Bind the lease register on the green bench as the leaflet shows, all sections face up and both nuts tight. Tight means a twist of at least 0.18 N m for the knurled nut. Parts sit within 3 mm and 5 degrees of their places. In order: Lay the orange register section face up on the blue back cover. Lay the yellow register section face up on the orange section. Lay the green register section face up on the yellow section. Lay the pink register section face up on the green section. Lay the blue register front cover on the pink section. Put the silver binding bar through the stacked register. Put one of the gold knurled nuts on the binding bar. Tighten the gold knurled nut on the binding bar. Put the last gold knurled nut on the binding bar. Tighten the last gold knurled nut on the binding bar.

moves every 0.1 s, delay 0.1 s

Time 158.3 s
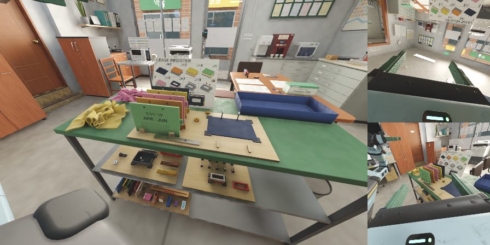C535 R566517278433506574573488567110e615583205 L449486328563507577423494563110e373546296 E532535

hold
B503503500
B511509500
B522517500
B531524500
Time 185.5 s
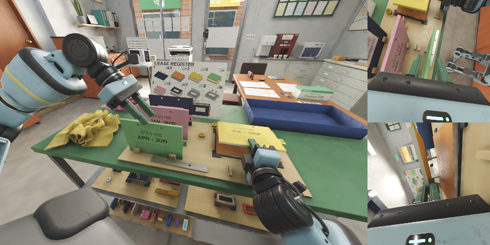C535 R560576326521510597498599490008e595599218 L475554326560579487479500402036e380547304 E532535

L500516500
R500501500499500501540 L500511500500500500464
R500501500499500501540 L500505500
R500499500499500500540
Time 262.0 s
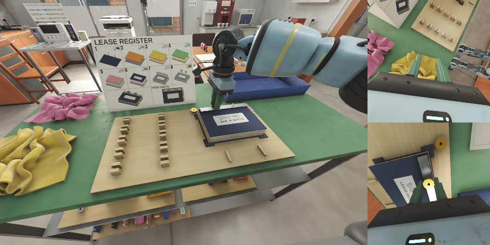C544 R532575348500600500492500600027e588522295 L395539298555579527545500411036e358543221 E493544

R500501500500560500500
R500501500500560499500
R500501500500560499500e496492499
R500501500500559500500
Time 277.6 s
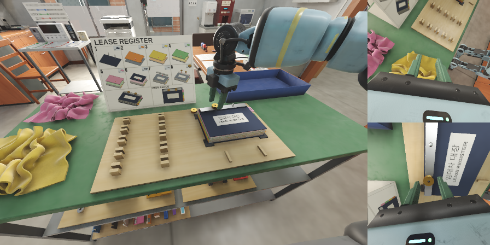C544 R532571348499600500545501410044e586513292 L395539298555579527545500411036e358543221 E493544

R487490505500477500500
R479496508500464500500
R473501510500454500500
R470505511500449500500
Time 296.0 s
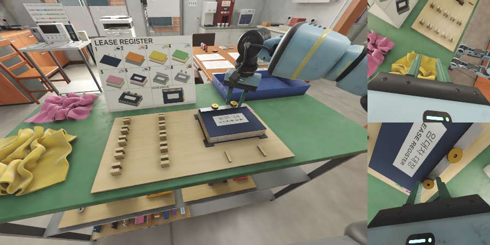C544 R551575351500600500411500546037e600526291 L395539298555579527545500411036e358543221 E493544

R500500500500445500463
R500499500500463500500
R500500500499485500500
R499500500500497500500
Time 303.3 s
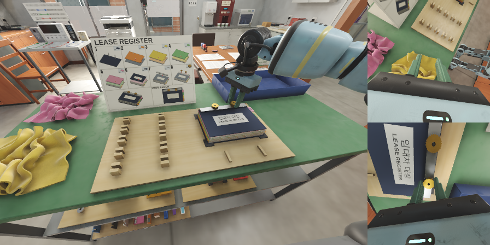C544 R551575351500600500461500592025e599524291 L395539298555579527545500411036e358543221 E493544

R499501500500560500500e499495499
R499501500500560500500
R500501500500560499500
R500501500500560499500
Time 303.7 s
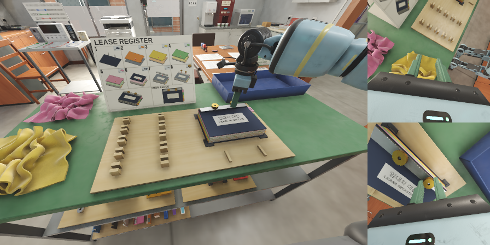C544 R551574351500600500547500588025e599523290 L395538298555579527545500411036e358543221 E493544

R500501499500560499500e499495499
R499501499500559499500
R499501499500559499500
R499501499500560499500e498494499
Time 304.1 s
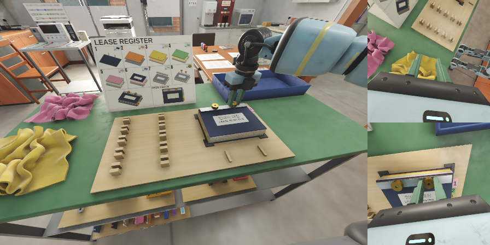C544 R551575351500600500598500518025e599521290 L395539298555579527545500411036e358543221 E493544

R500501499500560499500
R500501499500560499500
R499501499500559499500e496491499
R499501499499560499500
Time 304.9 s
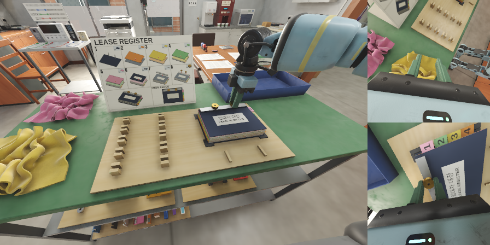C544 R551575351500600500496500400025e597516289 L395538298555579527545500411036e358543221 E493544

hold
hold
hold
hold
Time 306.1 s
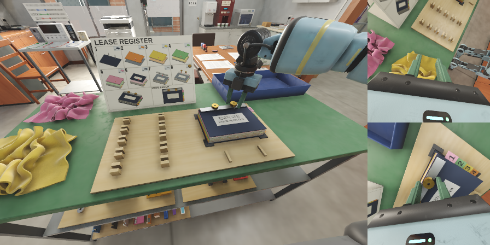C544 R551575351500600500578500437037e598519290 L395539298555579527545500411036e358543221 E493544

R500500500500440500500
R500500500500440500500
R500500500500441500500e500502501
R500500500500441500500
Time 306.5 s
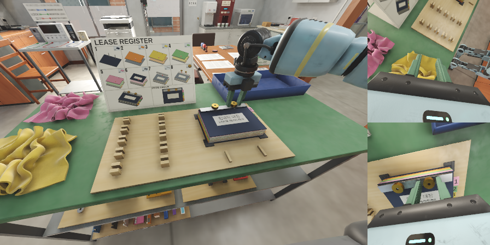C544 R551575351500600500595500532037e599522290 L395539298555579527545500411036e358543221 E493544

R499500500500440500500
R500500500499440500500
R500500500499440501500
R500500500500440501500e501501500
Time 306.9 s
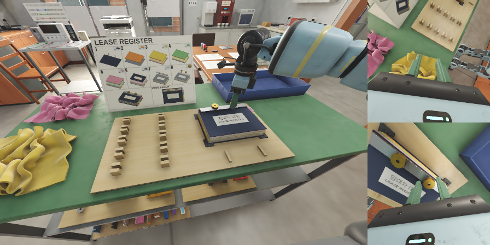C544 R551575351500600500534500594037e599523291 L395539298555579527545500411036e358543221 E493544

R501500500500440500500
R500500500500441500500
R500500500500442500500
R500501500499442500500
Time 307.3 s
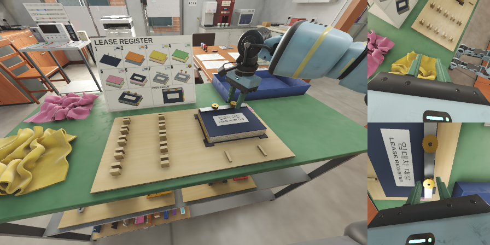C544 R551575351500600500458500591037e600525291 L395539298555579527545500411036e358543221 E493544

R500500500499443500500
R499500500500443501500e500502501
R499500500500443501500
R500500500500444500463
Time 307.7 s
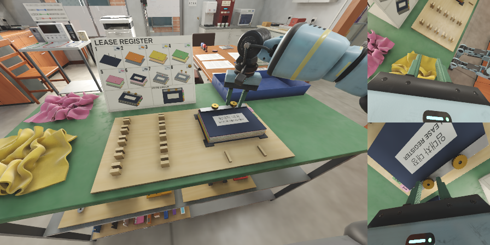C544 R551575351500600500401500517037e600527291 L395539298555579527545500411036e358543221 E493544

R500501500500460500500
R500500500500483500500
hold
hold
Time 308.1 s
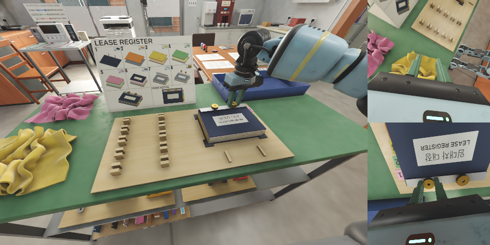C544 R551575351500600500404500471027e600528291 L395539298555579527545500411036e358543221 E493544

hold
R499500500500524500500e499497500
R499500500500547500500
R499500500500557500500
R499500500500559500500e499494499
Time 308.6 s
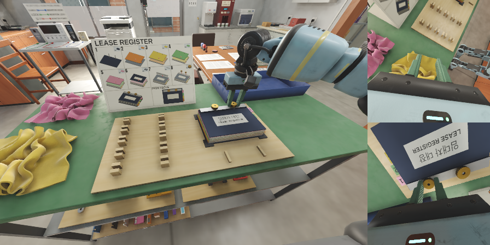C544 R551576351500600500400500494027e600528291 L395539298555579527545500411036e358543221 E493544

R500500500500560500500
R500500500500560499500
R500500500500560499500
R500500500500559499500
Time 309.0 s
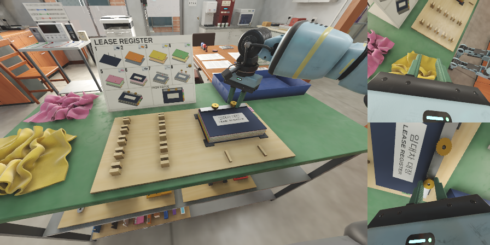C544 R551575351500600500441500581027e600525291 L395538297555579527545500411036e358543221 E493544

R500500500500559500500e499493499
R500500500500560500500
R500500500500560499500
R500500500500560499500
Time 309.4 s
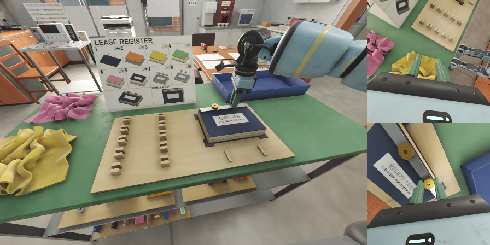C544 R551575351500600500514500599027e599523291 L395539298555579527545500411036e358543221 E493544

R500500499500560499500
R500500499500560500500e499493499
R500501499500560499500
R500501499500560499500
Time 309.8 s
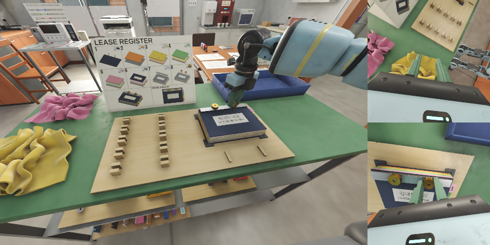C544 R551575351500600500587500550027e599522290 L395539298555579527545500411036e358543221 E493544

R500501499500559499500
R499501499500559499500
R499501499500560499500e497493499
R499501499500560499500
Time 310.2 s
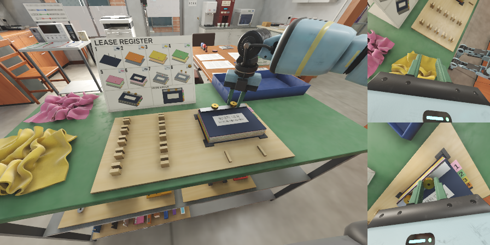C544 R551575352500600500589500454027e598520290 L395539298555579527545500411036e358543221 E493544

R499501499500559499500
R499501499499559500500
R499501499500560500500e496491499
R499501499500557500515
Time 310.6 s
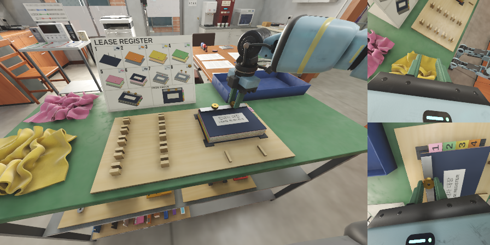C544 R552575351500600500519500402027e598517289 L395539298555579527545500411036e358543221 E493544

R499501500500537500510
R500500500500514500500
R501499500500503500500
hold
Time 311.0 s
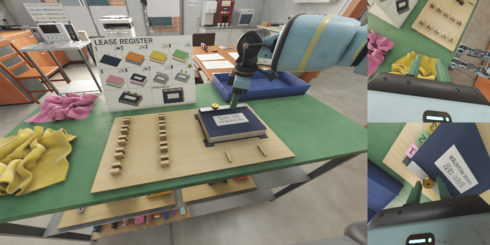C544 R551575351500600500464500407037e597515289 L395539298555579527545500411036e358543221 E493544

hold
hold
R500500500500475500500
R500500500500450500500
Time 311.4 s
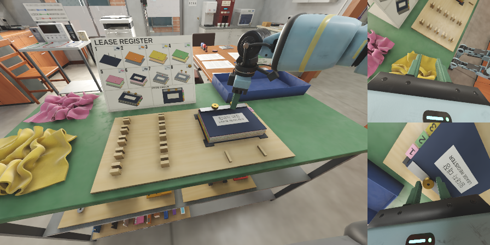C544 R551575351500600500468500405037e597515289 L395539298555579527545500411036e358543221 E493544

R500501500499441500500
R500500500499440500500
R499500500500440501500e501505502
R500500500500440501500
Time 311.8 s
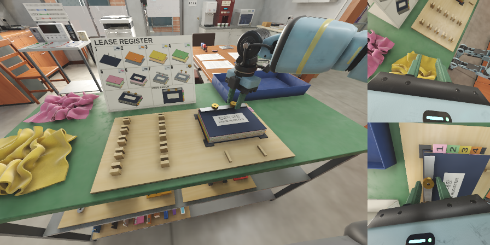C544 R551575351500600500553500415037e598518290 L395539298555579527545500411036e358543221 E493544

R500500500500440500500
R500501500500440500500
R500500500500441501500e501503501
R500500500500441501500
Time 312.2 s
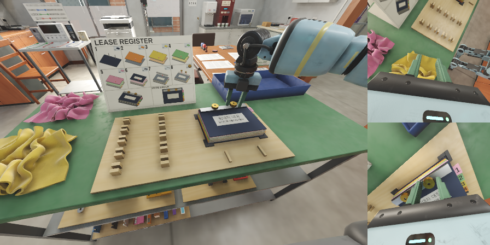C544 R551575351500600500599500488037e599521290 L395539298555579527545500411036e358543221 E493544

R500499501500440500500
R500501500500440500500
R500500500500440501500
R500500500500440501500e501502500
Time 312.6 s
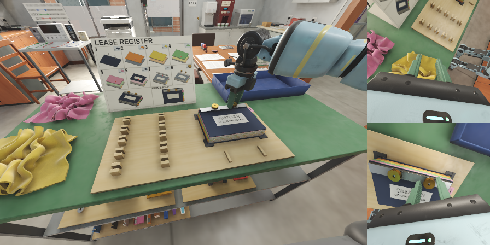C544 R551576351500600500571500570037e599523291 L395539298555579527545500411036e358543221 E493544

R500500500500440500500
R500500500500441500500
R500500500500441500500
R500500500500441500500
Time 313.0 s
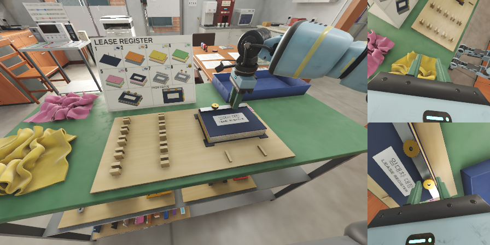C544 R551575351500600500501500600037e600524291 L395538298555579527545500411036e358543221 E493544

R500500500499442500500e499502501
R500500500499442500500
R500500500500443500500
R500501500500443501500
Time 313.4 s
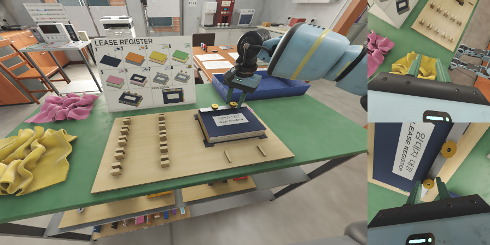C544 R551575351500600500423500564037e599526291 L395539298555579527545500411036e358543221 E493544

R500500500500443501500e500502501
R500500500500444500463
R500499500500460500500
R500500500500483500500
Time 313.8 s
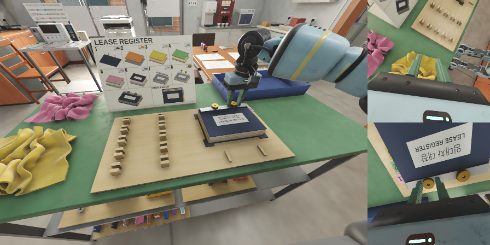C544 R551575351500600500401500485033e600527291 L395539298555579527545500411036e358543221 E493544

hold
hold
hold
R499500500500524500500
R499500500500547500500
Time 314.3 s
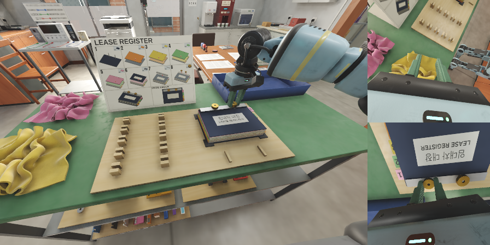C544 R552575351500600500405500470025e600528291 L395539298555579527545500411036e358543221 E493544

R499500500500557500500e499493499
R499500500500559499500
R500500500500559499500
R500500500500559499500
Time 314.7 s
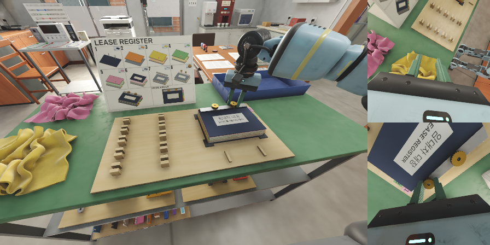C544 R551575351500600500407500536025e600526291 L395539298555579527545500411036e358543221 E493544

R500500500500560499500
R500500500500560499500
R500500500500560499500e498493499
R500500500500560499500
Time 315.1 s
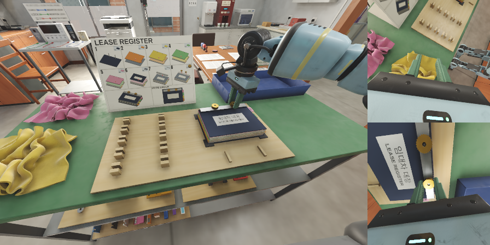C544 R551575351500600500481500598025e600526291 L395539298555579527545500411036e358543221 E493544

R500500500500560499500
R500500499500560499500
R500500499500560499500
R500500499500559499500e498492499
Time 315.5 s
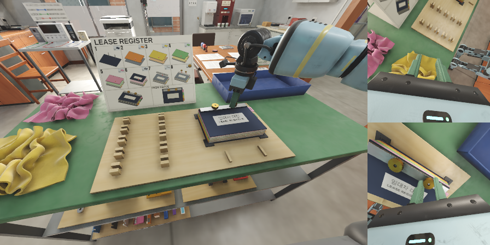C544 R551575351500600500565500576025e599523290 L395538298555579527545500411036e358543221 E493544

R500500499500559499500
R500500499500560499500
R500500499500560499500
R500500499500560499500
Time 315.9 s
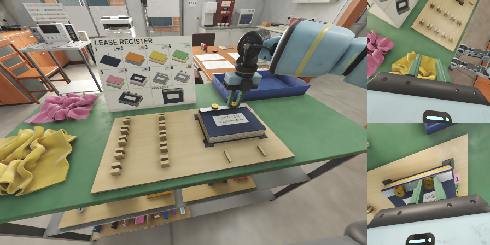C544 R551576352500600500600500509025e599521290 L395539298555579527545500411036e358543221 E493544

R499500499500560499500e496491499
R499500499499558499500
R499500499499545499500
R499500499499530500500
